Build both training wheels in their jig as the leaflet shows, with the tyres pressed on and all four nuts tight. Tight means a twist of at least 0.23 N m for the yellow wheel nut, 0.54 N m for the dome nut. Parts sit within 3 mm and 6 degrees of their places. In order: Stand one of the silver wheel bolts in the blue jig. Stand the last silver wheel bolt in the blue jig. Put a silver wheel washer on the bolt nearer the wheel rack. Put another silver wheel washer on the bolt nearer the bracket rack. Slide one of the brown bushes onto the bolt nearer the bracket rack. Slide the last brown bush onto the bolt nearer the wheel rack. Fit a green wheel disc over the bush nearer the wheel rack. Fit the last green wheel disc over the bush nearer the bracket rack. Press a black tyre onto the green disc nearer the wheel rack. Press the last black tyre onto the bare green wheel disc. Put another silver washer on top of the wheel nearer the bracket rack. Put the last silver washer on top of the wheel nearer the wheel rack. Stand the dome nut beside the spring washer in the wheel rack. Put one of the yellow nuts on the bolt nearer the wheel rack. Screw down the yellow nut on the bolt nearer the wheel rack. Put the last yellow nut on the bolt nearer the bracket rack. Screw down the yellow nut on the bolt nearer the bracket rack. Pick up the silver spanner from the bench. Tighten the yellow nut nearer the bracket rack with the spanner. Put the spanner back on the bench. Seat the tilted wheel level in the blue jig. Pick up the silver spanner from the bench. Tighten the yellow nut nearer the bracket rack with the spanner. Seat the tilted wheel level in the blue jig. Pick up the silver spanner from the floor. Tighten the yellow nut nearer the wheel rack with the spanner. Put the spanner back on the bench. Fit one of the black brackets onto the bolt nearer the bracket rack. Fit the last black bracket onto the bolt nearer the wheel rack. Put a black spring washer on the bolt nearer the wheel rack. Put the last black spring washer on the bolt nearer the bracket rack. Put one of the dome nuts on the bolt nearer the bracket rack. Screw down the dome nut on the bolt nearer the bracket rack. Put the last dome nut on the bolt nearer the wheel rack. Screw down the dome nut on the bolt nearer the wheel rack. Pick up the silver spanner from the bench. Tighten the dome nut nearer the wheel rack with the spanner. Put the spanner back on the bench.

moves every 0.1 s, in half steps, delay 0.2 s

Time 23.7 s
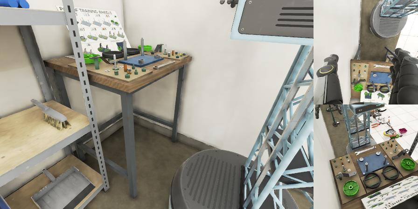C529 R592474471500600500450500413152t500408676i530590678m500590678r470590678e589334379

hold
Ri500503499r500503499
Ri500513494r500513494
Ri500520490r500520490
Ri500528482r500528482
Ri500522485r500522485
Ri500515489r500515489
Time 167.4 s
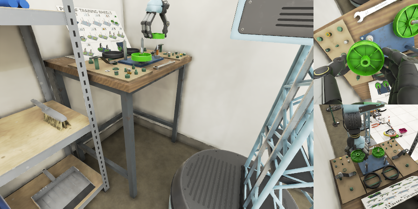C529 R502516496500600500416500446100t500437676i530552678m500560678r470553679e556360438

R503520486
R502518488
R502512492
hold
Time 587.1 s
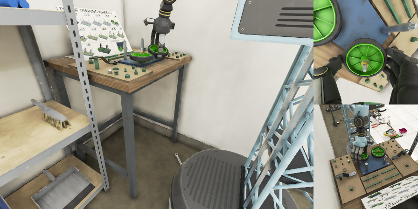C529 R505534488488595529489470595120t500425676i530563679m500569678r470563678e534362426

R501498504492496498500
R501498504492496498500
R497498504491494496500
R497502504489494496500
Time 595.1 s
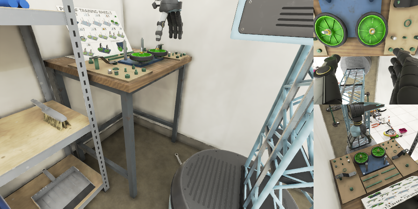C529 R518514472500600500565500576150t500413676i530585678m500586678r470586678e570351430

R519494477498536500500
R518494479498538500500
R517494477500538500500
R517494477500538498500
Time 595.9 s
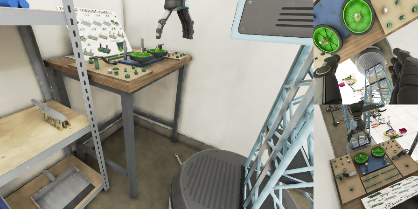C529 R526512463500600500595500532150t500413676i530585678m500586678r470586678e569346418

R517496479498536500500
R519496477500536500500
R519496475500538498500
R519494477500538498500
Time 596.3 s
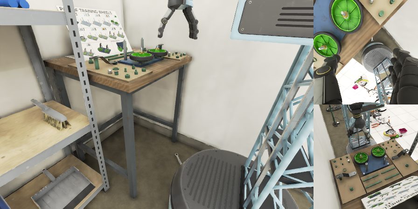C529 R529511459500600500600500506150t500413676i530585678m500586678r470586678e569343413

R516494481500534500500e508492479
R511496488500522500500
hold
hold
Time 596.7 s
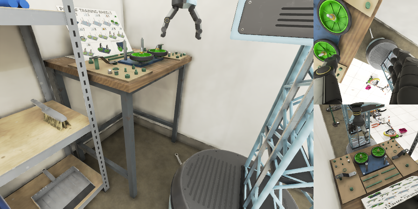C529 R532510455500600500598500483150t500413676i530585678m500586678r470586678e570342409

hold
hold
hold
B494500500
B483500500
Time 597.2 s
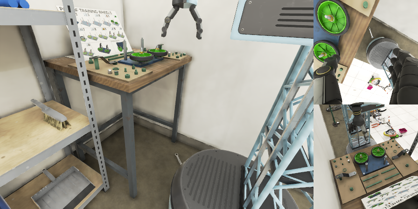C529 R532510455500600500598500483150t500413676i530585678m500586678r470586678e570342409

B470500500
B459500500
B449500500
B441500499
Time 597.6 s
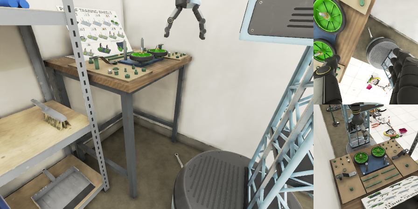C529 R539510451500600500598500483150t500413676i530585678m500586678r470586678e579342404

B435500499
B431500499
B430500500
B431500500
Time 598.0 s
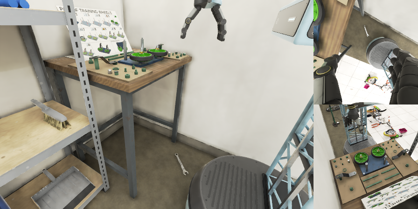C529 R560510439500600500598500483150t500413676i530585678m500586678r470586678e601342391

B435500500
B442500500
B451500500
B461500500
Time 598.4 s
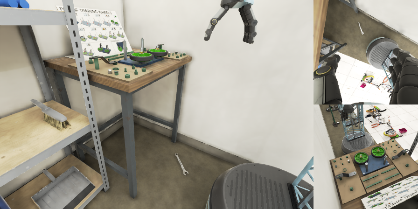C529 R584510425500600500598500483150t500413676i530585678m500586678r470586678e624342378

B472500500
B485500500
hold
hold
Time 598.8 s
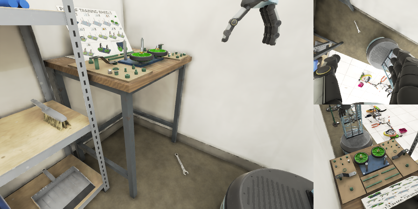C529 R597510418500600500598500483150t500413676i530585678m500586678r470586678e635342372

hold
hold
hold
hold
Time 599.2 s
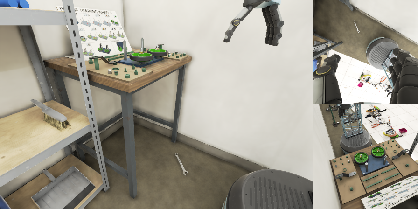C529 R597510418500600500598500483150t500413676i530585678m500586678r470586678e635342372

R500504500
R500518500e500518500
R500536500e500536500
R500550498e500548502
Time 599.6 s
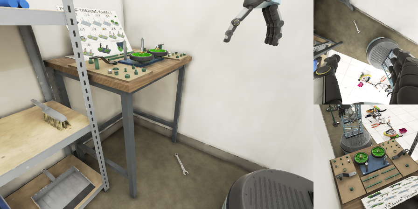C529 R597511418500600500598500483150t500413676i530585678m500586678r470586678e634343372

R500552500e496548507
R500552500e496546507
R500544500e498544500
R500538498e503542495
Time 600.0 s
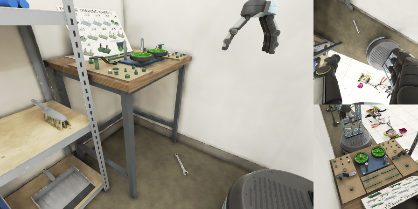C529 R597521418500600500598500483150t500413676i530585678m500586678r470586678e634353373

R500526500e507536487
hold
R500502500
hold
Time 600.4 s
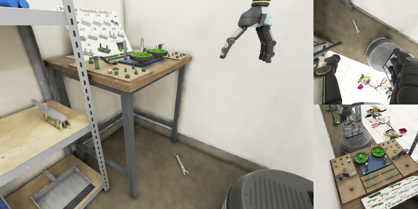C529 R597528418500600500598500482150t500413676i530585678m500586678r470586678e635360371

hold
hold
R495512505500486500500
R487524512500470500500
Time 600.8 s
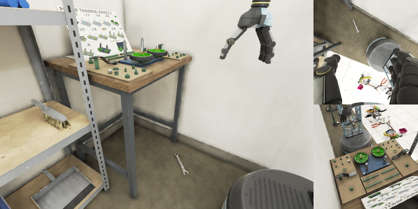C529 R597528418500600500598500483150t500413676i530585678m500586678r470586678e634359372

R483532515500462500500
R485532515500462500500
R485530513500462498500
R485532513500462498500
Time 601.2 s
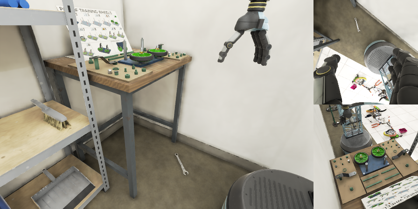C529 R594532420500600500600500503150t500413676i530585678m500586678r470586678e632363379

R483532513500462500500
R485532513500464500500
R485530515502464500500e492524539
R483532513502462500500
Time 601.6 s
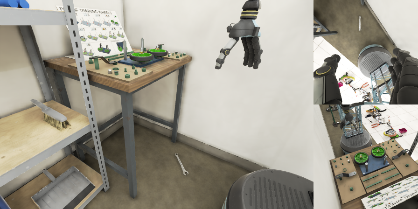C529 R591539423501600500596499529150t500413676i530585678m500586678r470586678e628367388

R485532513502462500500
R485532513500462500500
R483532513500464500500
R485530515500464500500
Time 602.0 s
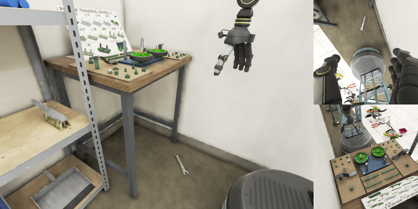C529 R588546426501600501584498554150t500413676i530585678m500586678r470586678e626373395

R483532513502464500500
R483532513502462500500
R484532511502462500500
R485530513500464500500
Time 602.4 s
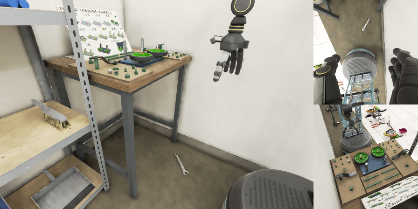C529 R585552428501600501567498574150t500413676i530585678m500586678r470586678e623378402

R485530513502464500500e490528531
R485530513502462498500
R485532513502462500500
R483532513500464500500
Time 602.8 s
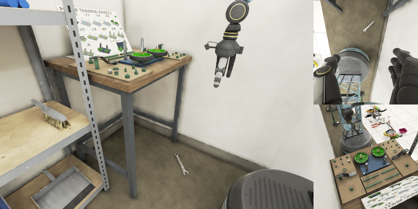C529 R582559431501600502545498589150t500413676i530585678m500586678r470586678e620384408

R487530514500464500500
R485530513502462500500
R483530513502462500500
R485532513502464500500
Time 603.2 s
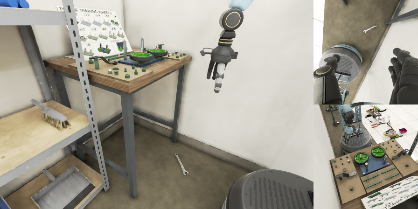C529 R579565434501600503520497598150t500413676i530585678m500586678r470586678e618390414

R490538510500464500500e492534529
R494542507500464500500
R497546504500464500500
R495546503502464500500
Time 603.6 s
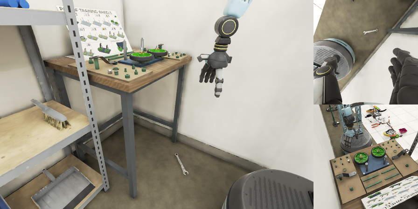C529 R576572436500600503493497600150t500413676i530585678m500586678r470586678e616397420

R495546503502464500500e481538523
R497546504500464500500
R499546504500464502500
R497546504500464502500
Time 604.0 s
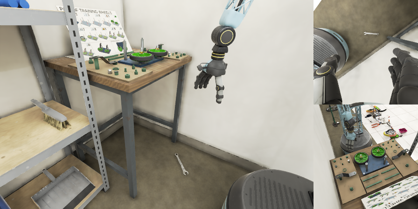C529 R575582437499600503468497595150t500413676i530585678m500586678r470586678e613405425

R495546505502464500500
R497546505502464500500
R497548504500464500500
R497546505500464500500
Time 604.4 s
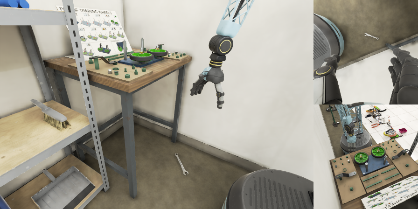C529 R574591438498600503444497583150t500413676i530585678m500586678r470586678e609413429

R497546505500464500500
R497546504502464500500
R497546505502464500500e483542515
R497546504500464500500
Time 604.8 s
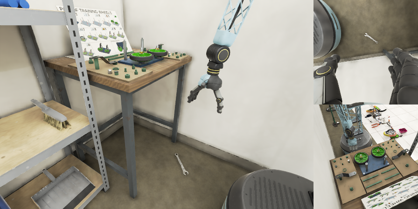C529 R573601439498600502425497566150t500413676i530585678m500586678r470586678e606422433

R497546505500464500500
R497546505500464500500
R495546503500464500500
R497546505500464500500
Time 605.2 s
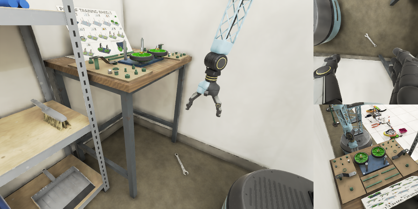C529 R573611440497600501410497544150t500413676i530585678m500586678r470586678e605431437

R497546505502464502500
R495546505502464502500
R495546505500464500500e492544511
R495546505500464500500
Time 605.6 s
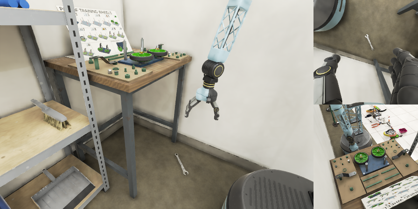C529 R572620441496600501402496520150t500413676i530585678m500586678r470586678e602440440

R497546505500464500500
R495546505502464500500
R495546505502464500500e498548510
R497544504500466500500
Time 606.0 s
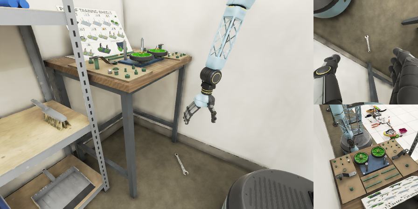C529 R571630441497600499400497494150t500413676i530585678m500586678r470586678e602450442

R499528504500478500500
hold
hold
hold
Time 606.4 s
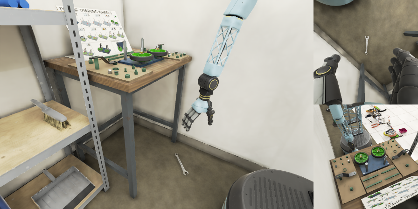C529 R571638442497600499404497474150t500413676i530585678m500586678r470586678e602456444

hold
R500502500
R500512500e498512500
R500522500e500522500
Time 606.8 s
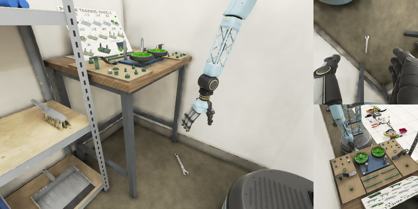C529 R571637442497600499403497474150t500413676i530585678m500586678r470586678e602456443

R500522500
hold
hold
hold
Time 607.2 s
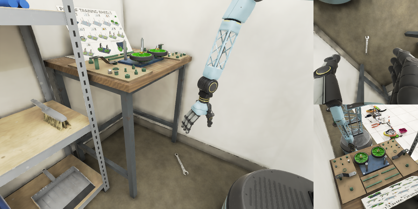C529 R571641442497600499403497474150t500413676i530585678m500586678r470586678e602460444

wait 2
Ri500502500r500501500
Rt500498500i500510497m500501500r500510497
Rt500497500i500524490m500503500r500519492
Rt500495500i500527487m500504500r500528486
Ri500526485m500504500r500524487
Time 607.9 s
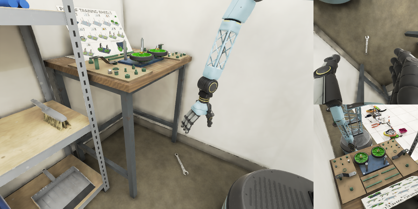C529 R571641442497600499403497474152t500411676i530595675m500587678r470594676e602460444

Ri500518487m500502500r500517489
Rr500511491
Ri500506495r500508493
hold
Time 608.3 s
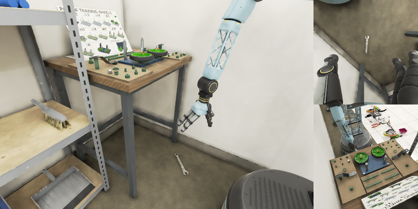C529 R571641442497600499403497474152t500407676i530622659m500591678r470619661e602460444

Rr500503498
Re478494487
Re461490480
Re456490477
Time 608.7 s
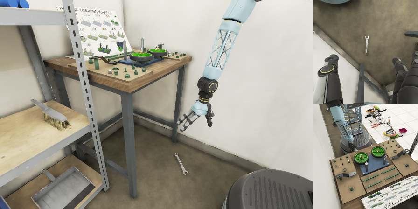C529 R571641442497600499403497474152t500407676i530625657m500591678r470625656e601459443

hold
hold
hold
hold
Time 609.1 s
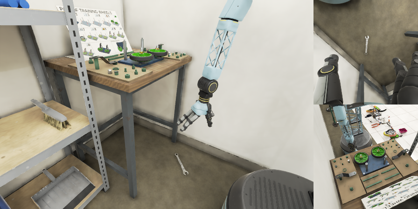C529 R571641442497600499403497474152t500407676i530625657m500591678r470625657e595458440

R498500498
R496500497 B500500498
R496500497500498500500 B500500496
R496500497 B500500494
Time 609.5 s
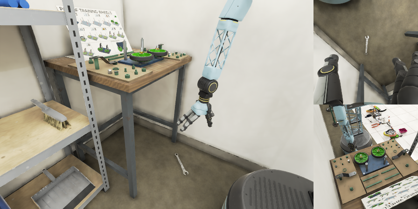C529 R570641442497600499403497474152t500407676i530625657m500591678r470625657e595458440

R495500495 B500500492
R491498492500498500500 B500500490
R487498491500496500500 B500500488
R486500489 B500500486
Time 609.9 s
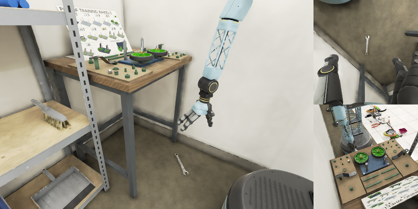C529 R572641443497600499403497475152t500407676i530625657m500591678r470625657e596458441

R482500486500496500500 B500500484
R479500483500494500500 B500500482
R475500481500494500500 B500500481
R472500478500494500500 B500500480
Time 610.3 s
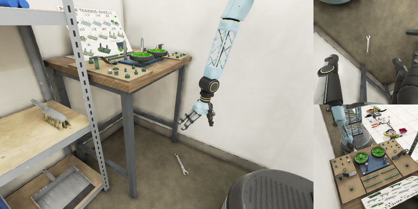C529 R573641444497600499403497476152t500407676i530625657m500591678r470625657e598458442

R468500475500494500500 B500500478
R466500475500492500500 B500500477
R466500475500492500500 B500500476
R465500472500490500500 B500500476
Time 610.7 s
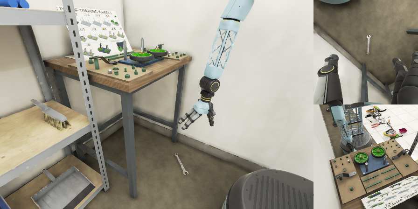C529 R575641445497600499403497478152t500407676i530625657m500591678r470625657e598458443

R463500470500490500500 B500500475
R459500469500490500500 B500500474
R459500469500490500500e463500480 B500500474
R460498467500490500500 B500500474
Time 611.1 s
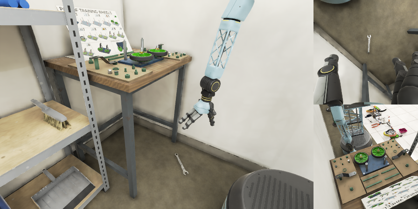C529 R576641446497600499403497478152t500407676i530625657m500591678r470625657e599458443

R458500467500490500500e465500481 B500500474
R456500467500490500500 B500500474
R458500467500490502500 B500500475
R458498467500490502500e467500483 B500500476
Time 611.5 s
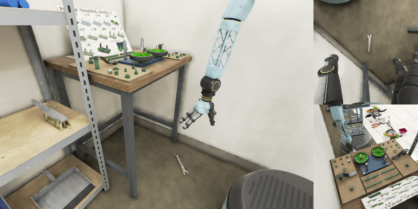C529 R576641446497600499402497478152t500407676i530625657m500591678r470625657e600458444

R458500467500490500500 B500500477
R461502470500492500500 B500500477
R459500469500492500500 B500500478
R463500472500492500500 B500500480
